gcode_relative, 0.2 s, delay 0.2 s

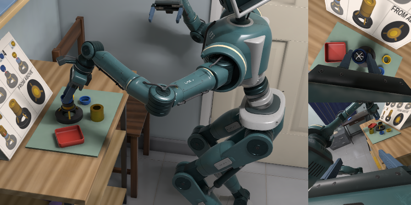R 362 -96 223, -8 92 -38, 99 4 -11, 110. L 553 451 127, 44 20 -88, 41 -91 0, 42. Base. Camera -174 1726 1090, 25 -79 -56, -95 -31 2

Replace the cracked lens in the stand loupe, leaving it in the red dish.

T2 G91 G1 X-12.7 Y28.4 Z-25.0 A-0.2 B0.0 C3.8 S32.6
